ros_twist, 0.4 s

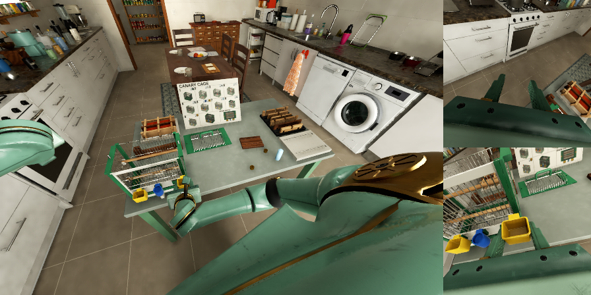R 447 -74 138, 84 -22 -50, -27 -96 -4, 48. L 624 258 374, 71 41 -57, 50 -86 1, 50. Base. Head -33 47. Camera 103 -42 696, 57 -36 -74, -54 -84 0

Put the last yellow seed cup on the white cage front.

right_twist: {linear: {x: 0.059, y: 0.077, z: -0.042}, angular: {x: -0.06, y: 0.16, z: 0.04}}
right_gripper: {position: 0.038}
left_twist: {linear: {x: 0.000, y: 0.001, z: 0.000}, angular: {x: 0.00, y: 0.00, z: 0.00}}
left_gripper: {position: 0.050}
cmd_vel: {linear: {x: 0.000, y: 0.000}, angular: {z: 0.000}}
head: {pan: 0.00, tilt: 0.00}
